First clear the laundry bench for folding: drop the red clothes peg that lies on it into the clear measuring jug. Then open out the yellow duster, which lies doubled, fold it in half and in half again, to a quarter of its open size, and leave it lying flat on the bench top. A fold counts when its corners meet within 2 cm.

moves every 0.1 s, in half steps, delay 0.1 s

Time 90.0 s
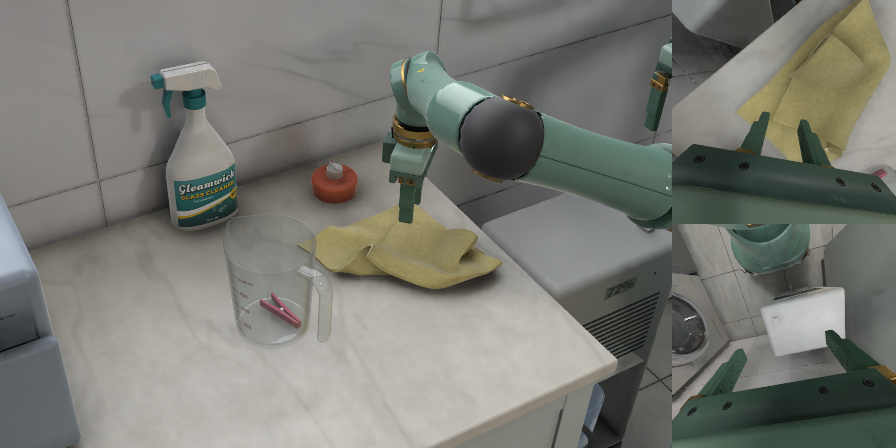C539 R638705573500600498412499453110e695647616 L533725541499600498464498407040e545650474

L500530500500514500500
L500530500
L501526498
L501514498
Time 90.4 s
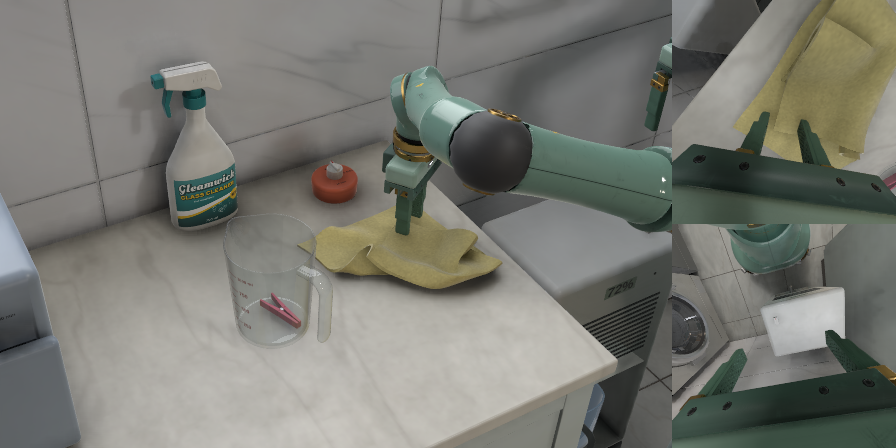C539 R638705573500600498412499453110e695647616 L533731541499600498456497410040e544653474

hold
hold
hold
L503500499500500500493
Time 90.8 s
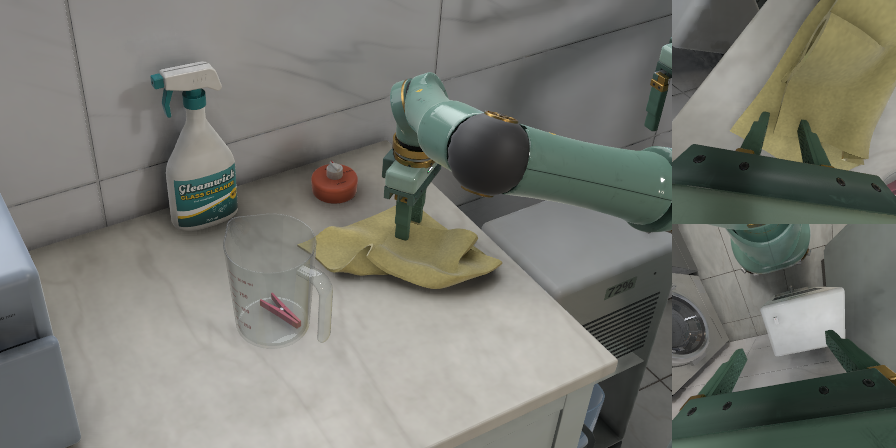C539 R638705573500600498412499453110e695647616 L533733541498600498456497410040e544654475

hold
L501502498
hold
L501502498500500500494
hold
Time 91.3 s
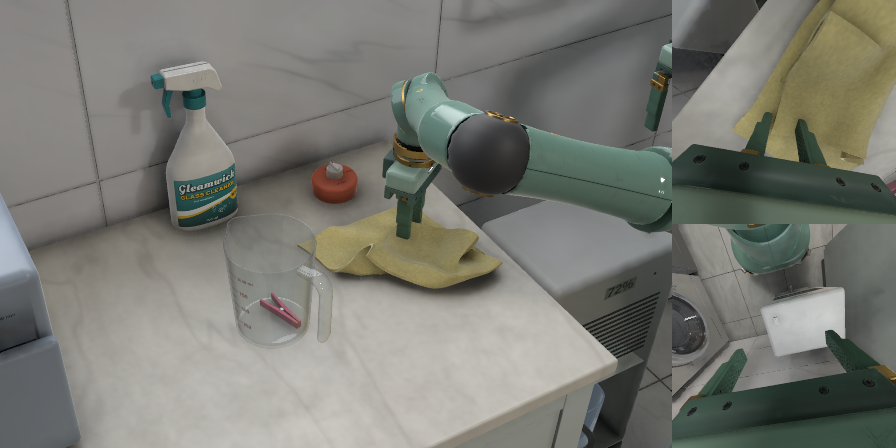C539 R638705573500600498412499453110e695647616 L533733541498600498456497410028e544653475

hold
hold
L500502500501500498494
hold
hold
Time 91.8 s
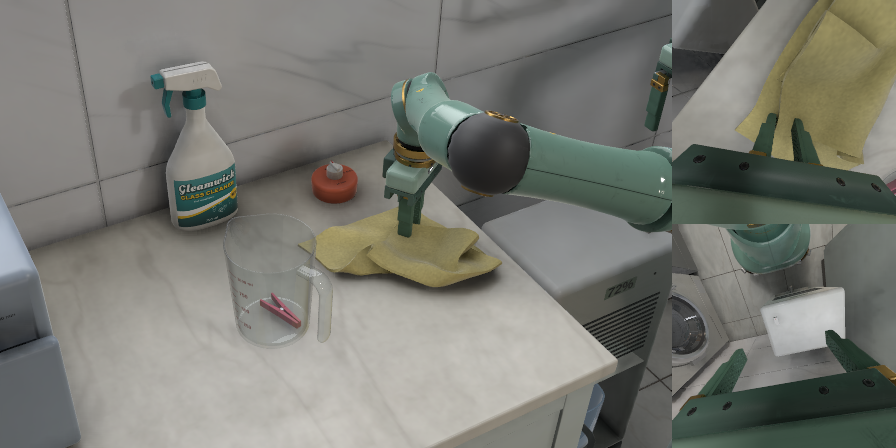C539 R638705573500600498412499453110e695647616 L533733541498600498455497411023e544654475

hold
L501502498500500500493
hold
hold
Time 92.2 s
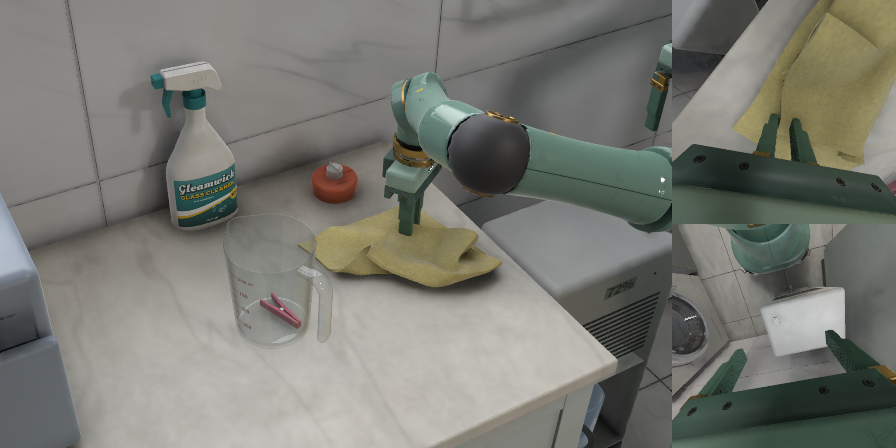C539 R638705573500600498412499453110e695647616 L533733541498600498455497411018e544654475

hold
L501502498500500500493
hold
hold
hold
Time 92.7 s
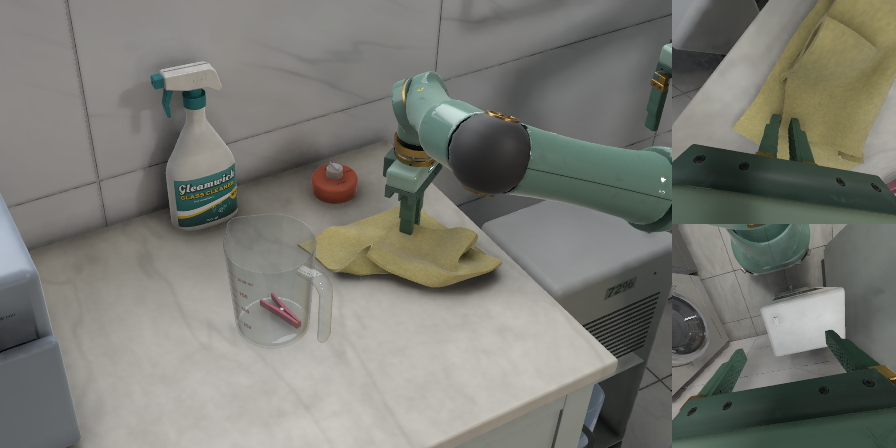C539 R638705573500600498412499453110e695647616 L533732541498600498455497411014e544653475

L499504497500498500493
hold
hold
hold
L499508497501500498495
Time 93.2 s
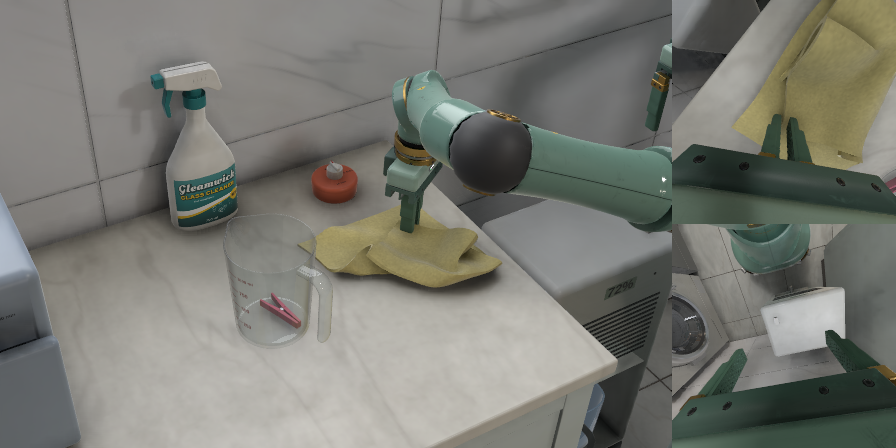C539 R638705573500600498412499453110e695647616 L533732541498600498456497410010e544653475

hold
hold
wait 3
L498504499
L499496497
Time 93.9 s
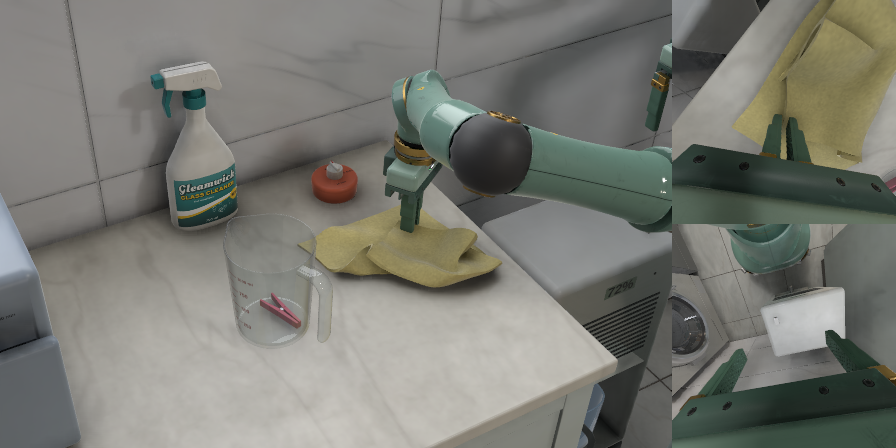C539 R638705573500600498412499453110e695647616 L533731541498600498455497411009e544653474

L499486494
L498476492500500500500
L498472492500498500500
L499472490500496500500e505496484
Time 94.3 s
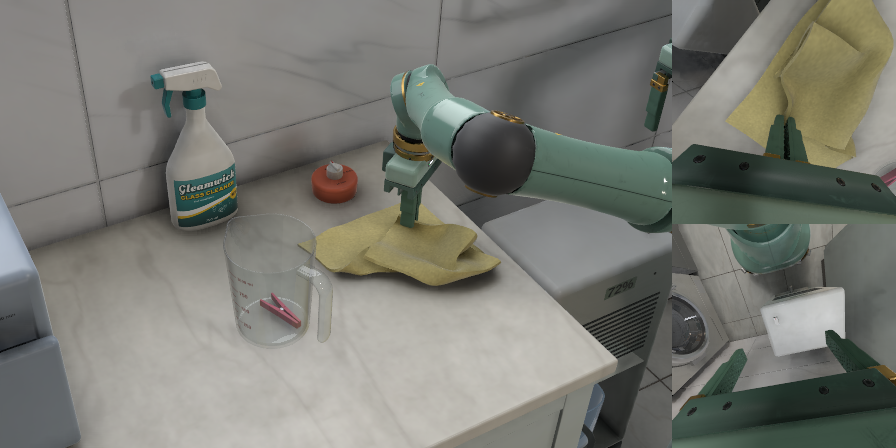C539 R638705573500600498412499453110e695647616 L532727540498600498456497410003e545651472

L499472486501492498500e506498478
L499474483503490499500
L498478480503488499500
L497478475501488498500
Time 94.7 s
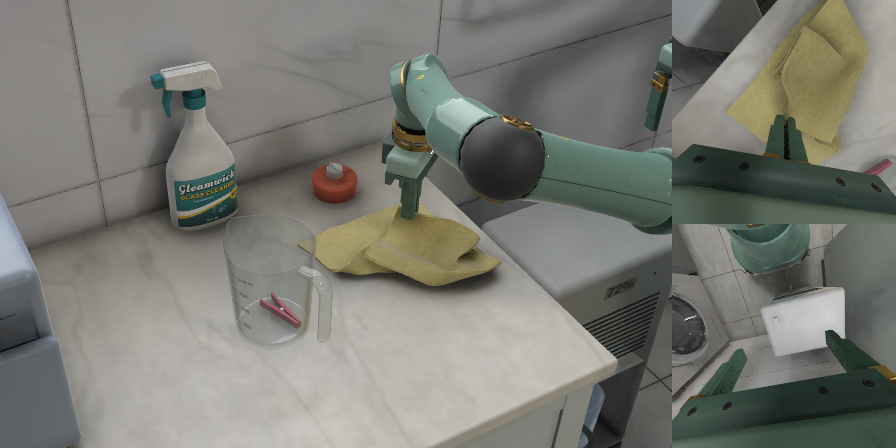C539 R638705573500600498412499453110e695646616 L532722537499600500461499408003e547651467

L497480470501488498500
L497482470500488500500
L499486476500490500500
L500490481500494500500
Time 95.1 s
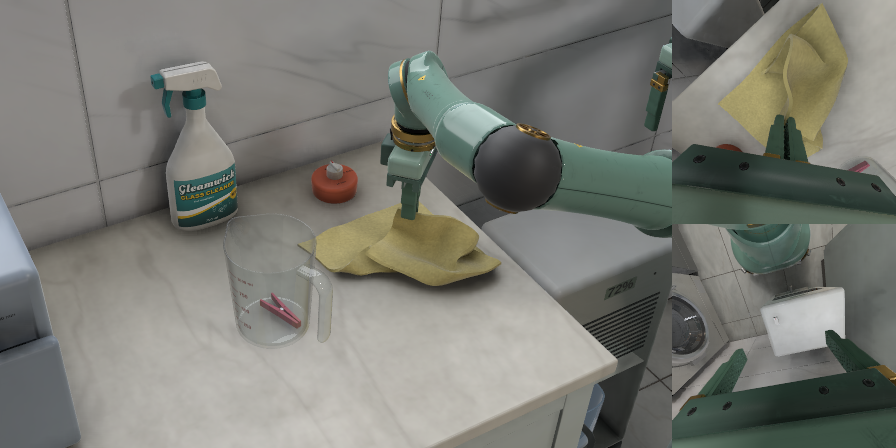C539 R638705573500600498412499453110e695646616 L531718531499600501470500405003e550649461

L500494488500496500500
hold
hold
hold
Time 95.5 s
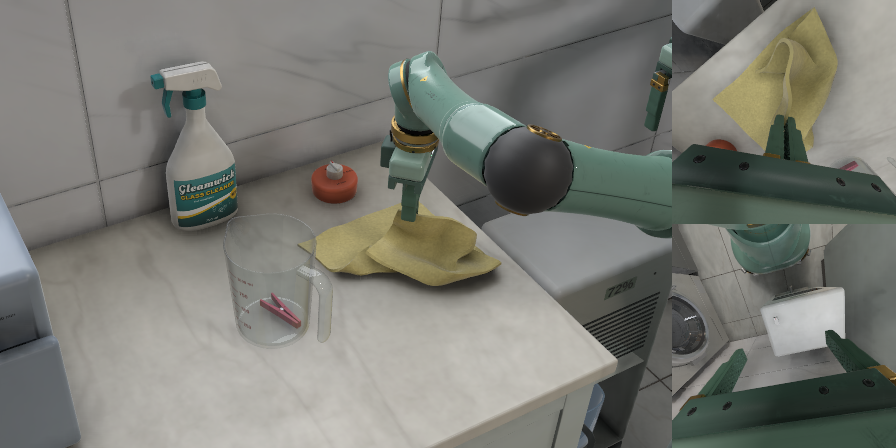C539 R638705573500600498412499453110e695646616 L531717529500600501472501404003e551648460

L501494491503498499500
L503490480503494499500
L502484471504488500500
L500482465506486501500
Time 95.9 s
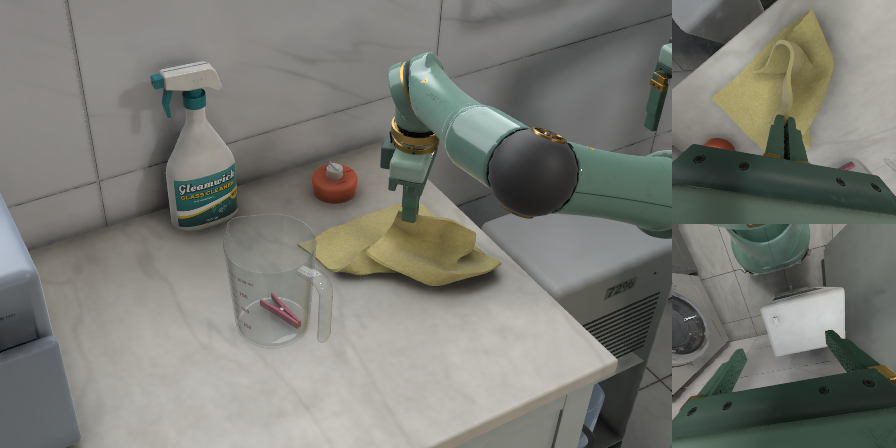C539 R638705573500600498412499453110e695646616 L531715527500600502475502403003e554647456

L501482461506486501500
L504484460504484500500
L504484460504484500500
L502486462506484501500e535494465
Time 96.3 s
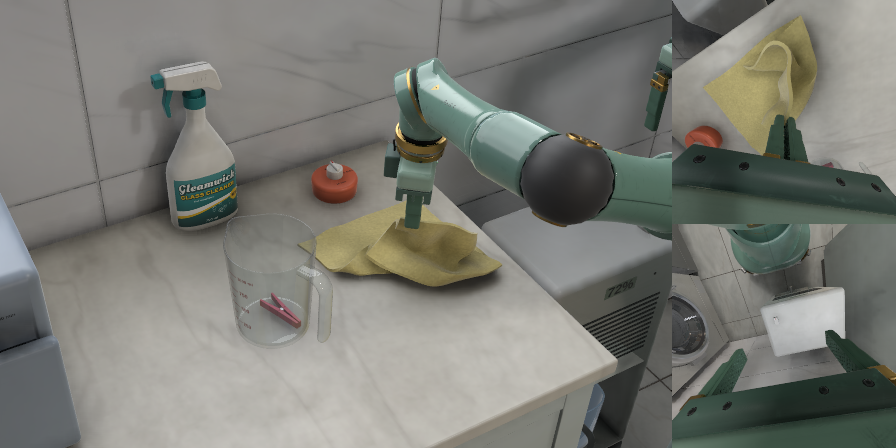C539 R638705573500600498412499453110e695646616 L531712519498600507486507401003e563643448

L501490461507486500500
L501492461506486499500
L502492462504484500500
L502492462506484501500
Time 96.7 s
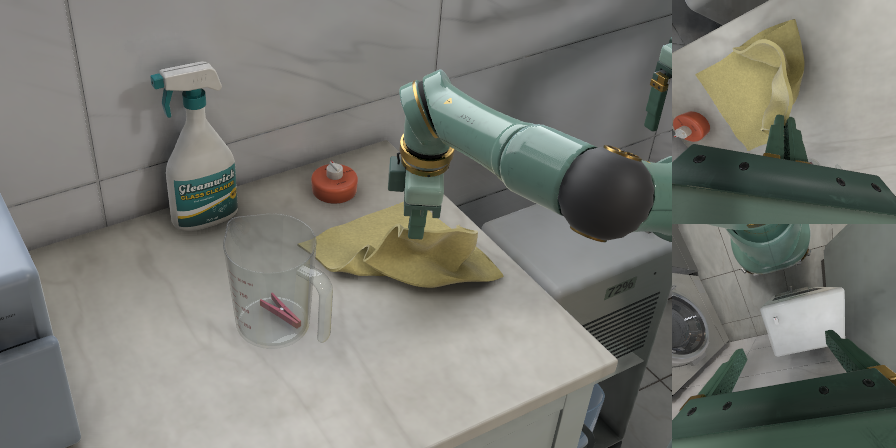C539 R638705573500600498412499453110e695647616 L531710510497599512498512401003e570643441

L501494463506484501500
L501496463504486500500
L501498463504486500500
L502498462507484500500e533520466
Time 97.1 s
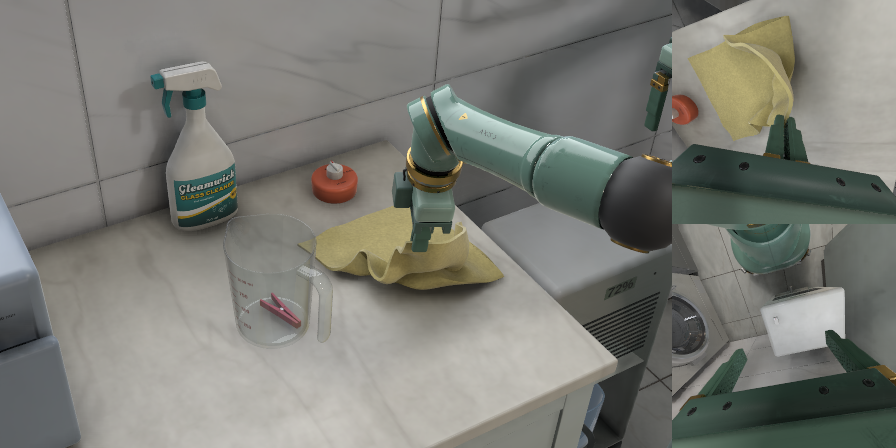C539 R638705573500600498412499453110e695647616 L531709502494599516509516402003e578642436

L502500462509486501500e530536460
L502504462508486502500e530540460
L502508462508486502500e530540462
L501512463508486502500e532532471
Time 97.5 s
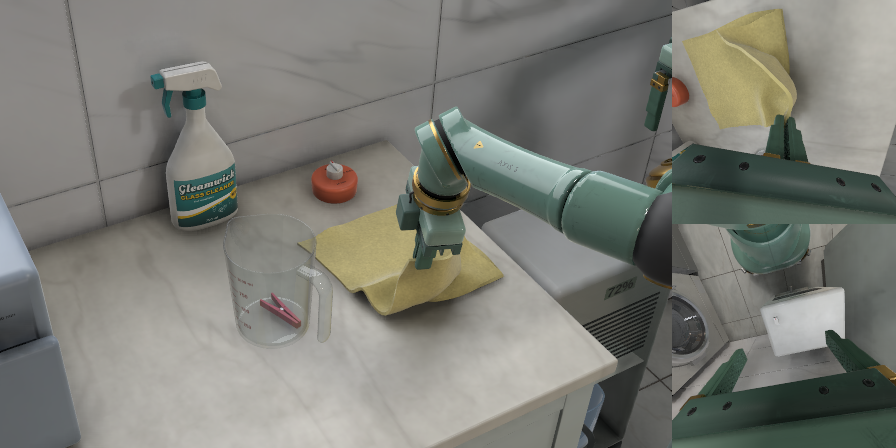C539 R638705573500600498412499453110e695646616 L531709495492597521518522404003e584648429

L501514463509486501500
L501514463509486501500
L501514463508486502500
L502516462508486502500
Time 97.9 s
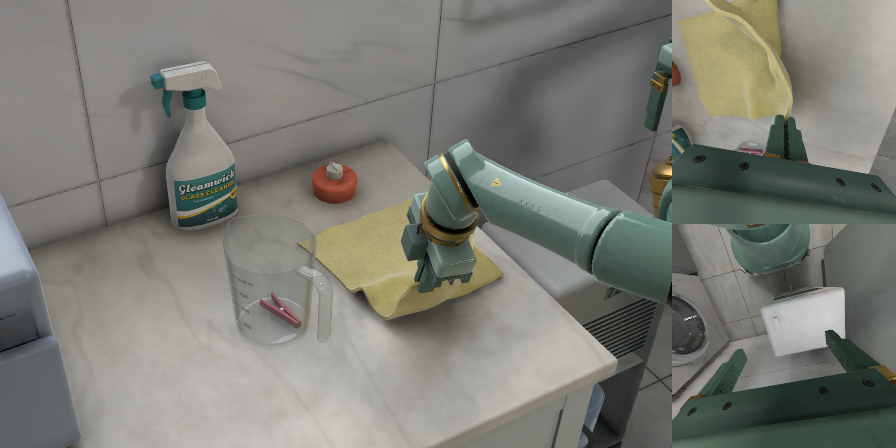C539 R638705573500600498412499453110e695646616 L531712486487595527529530409003e593655422

L501518463510488504500e536532480
L502518466510488504500e533564473
L504516467508488502500e524614468
L507516469507488500500e512662477
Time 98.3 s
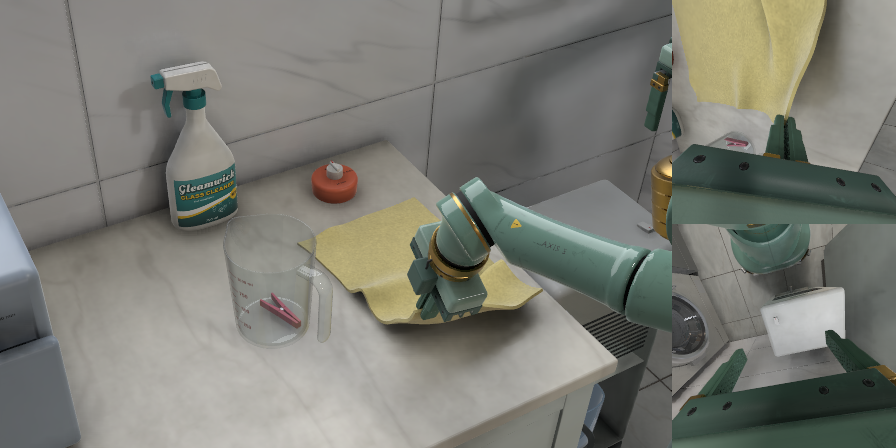C539 R638705573500600498412499453110e695646616 L532716478482593532537537414003e601670417

L507516474507490500500e497688501
L505514477506492501500e482688529
L504514479504494500500e467682557
L510514480503494495500e452660578
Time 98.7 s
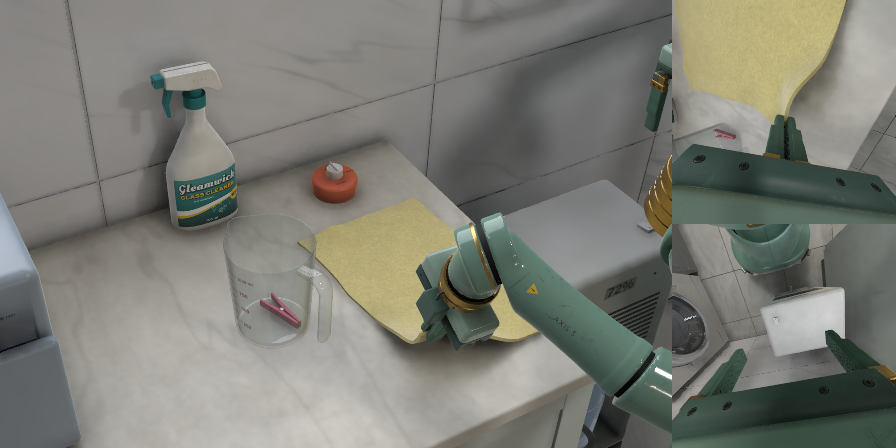C539 R638705573500600498412499453110e695646616 L533719473479591537542542420003e598711422

L502512482503494499500e450618582
L491504488501496506500e466566555
Le485520521
hold
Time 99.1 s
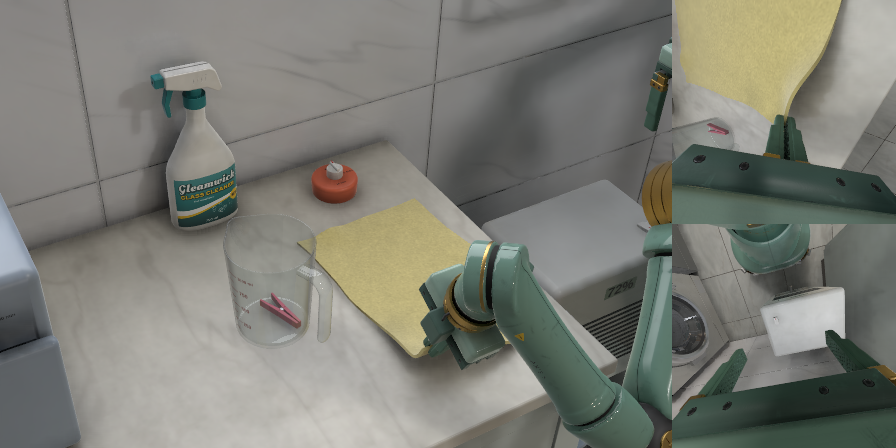C539 R638705573500600498412499453110e695646616 L533721470477589539544545422003e591728434

L501498498498500499500
hold
hold
hold
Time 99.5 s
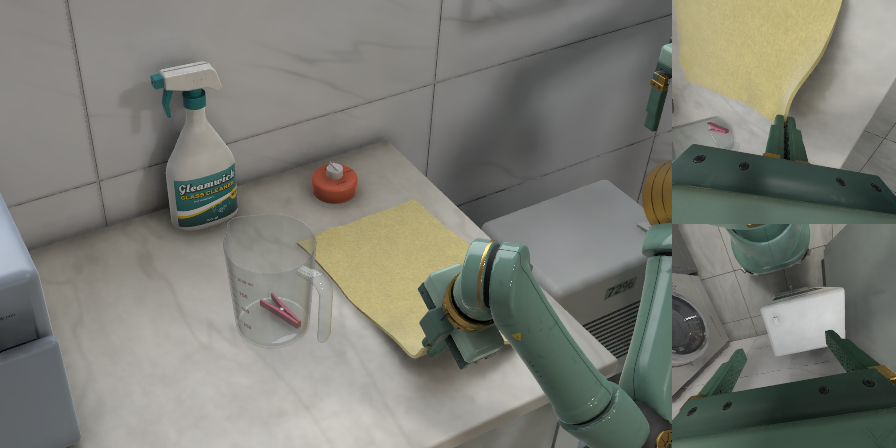C539 R638705573500600498412499453110e695646616 L533721470477590538544544422003e591728434

L500500500500500500527
hold
hold
hold
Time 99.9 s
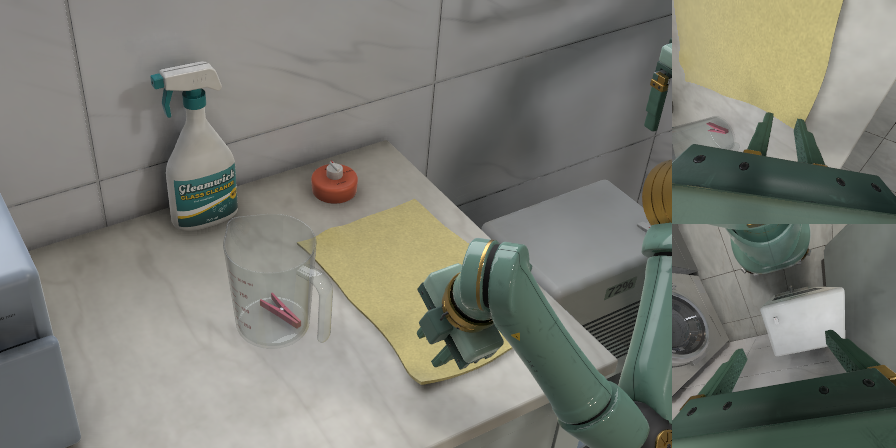C539 R638705573500600498412499453110e695646616 L533721470478590538544544422030e591728434

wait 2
R500498500 L501496498
R501490498e502490497 L500490500e507484488
R502478497e505476491 L500480500e514464478
R502468497502500501500e508466486 L502470497502500501500e521444466
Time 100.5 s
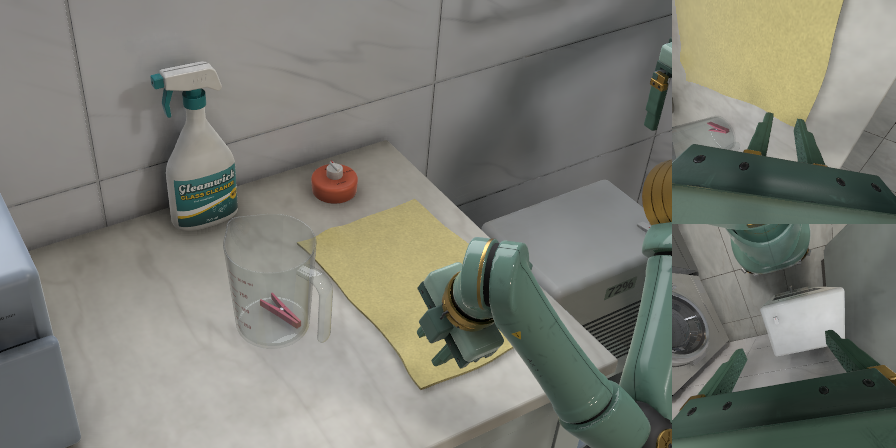C539 R638703573500600498412499453110e696644615 L532720470478590538544544422030e592724431

R501458498e512458484 L502460497e528420451
R503450499e513452482 L501450498e531394439
R503446499e514448481 L501444498e529382438
R501456498e510456483 L503454499e523402455
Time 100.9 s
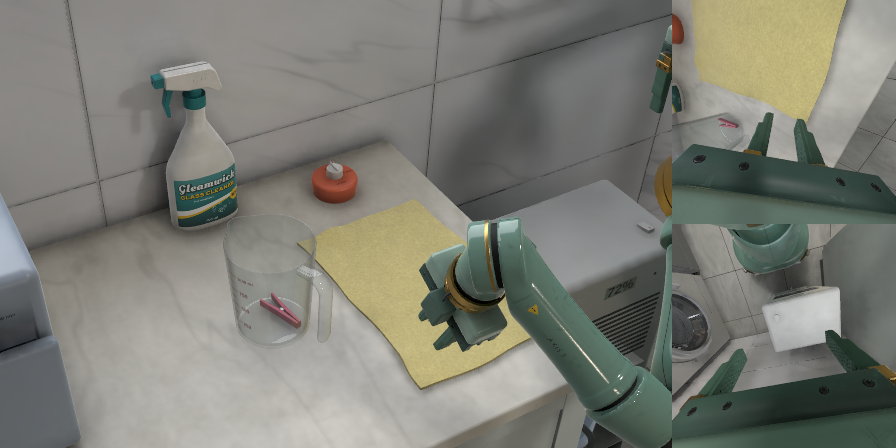C539 R638695573500600499412499453110e698636612 L533712469478590538544545422030e597708422

R500458500e509458485 L500458500502500501500e519408462
R500460500e508460486 L500460500e515414467
R501458498e508458486 L501458498e512412470
R501454498e508454484 L502454501e512402470
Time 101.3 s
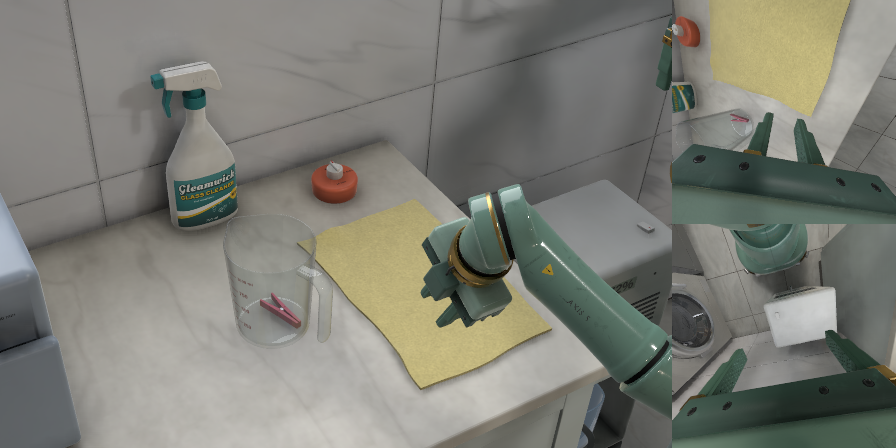C539 R638685573500600499412499453110e700627609 L533702469477589539544545422030e600687413

R500458500e508454484 L500458500e509406475
R500464500e508460486 L500462500e505418480
R500464500e507464488 L500464500e504424482
R500460500e507462488 L502460501e503418483
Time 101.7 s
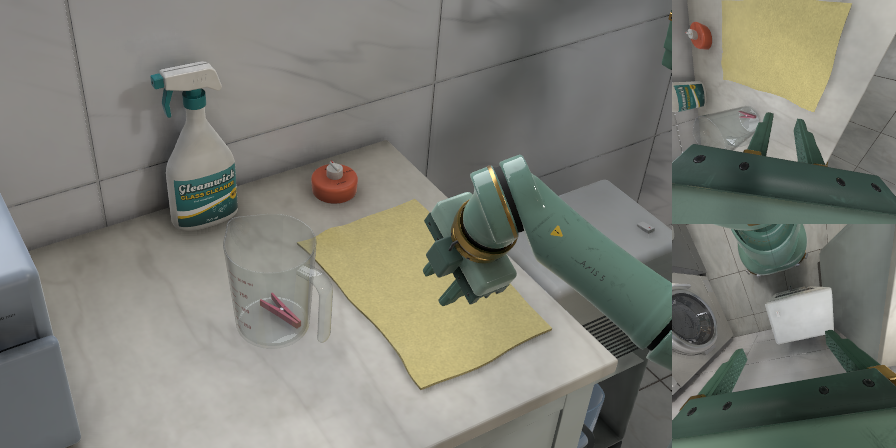C539 R638675573500600499412499453110e702615605 L532692469477589539544545422030e602663407

R502462501e506462487 L503462499e502418485
R502464501e505462489 L501462498e501420487
R500460500e506458487 L500460500e500412488
R500458500e506456487 L500458500e499406490
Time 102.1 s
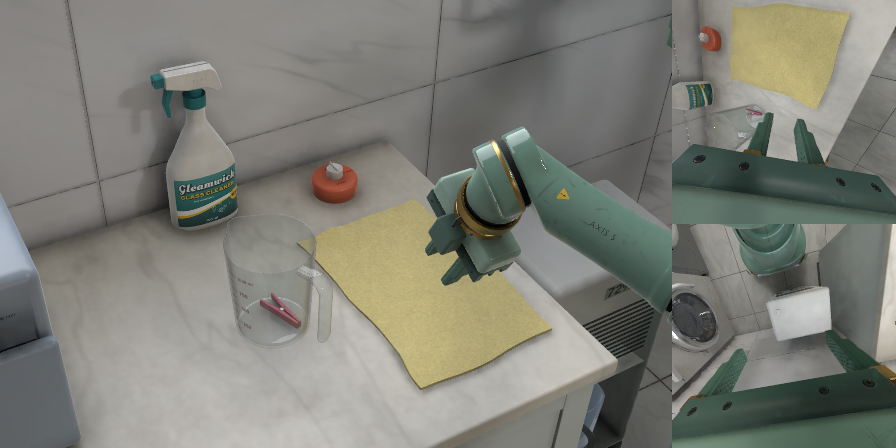C539 R638667573500600499412499453110e703606602 L533684470477589539544545422030e602643404

R500458500e506458487 L500456500e499402494
R499460502e505460489 L500458500e498404496
R500466500e504462490 L502464501e496404500
R500472500e502464492 L500470500500500500500e494406501
